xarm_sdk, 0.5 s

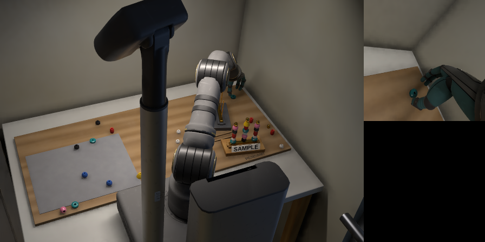R 532 -391 49, 0 0 -100, 45 -89 0, 41, tips 13 13 104, 20 67 105, 5 66 105. Base. Camera -686 390 1160, 67 -31 -67, -38 -92 5
arm.set_servo_cartesian([531.9, -390.7, 48.8, 179.9, 0.2, 26.8])
arm.set_gripper_position(435)
arm.move_thumb(12.9, 12.6, 104.4)
arm.move_index(20.0, 66.5, 105.4)
arm.move_middle(5.3, 66.4, 105.2)
base.move(0.0, 0.0, 0.0)

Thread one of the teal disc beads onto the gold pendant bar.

arm.set_servo_cartesian([531.6, -390.5, 22.9, 179.9, 0.2, 26.8])
arm.set_gripper_position(196)
arm.move_thumb(13.0, 28.3, 103.5)
arm.move_index(19.1, 54.3, 104.5)
arm.move_middle(5.3, 54.1, 104.4)
base.move(0.2, 0.0, 0.0)
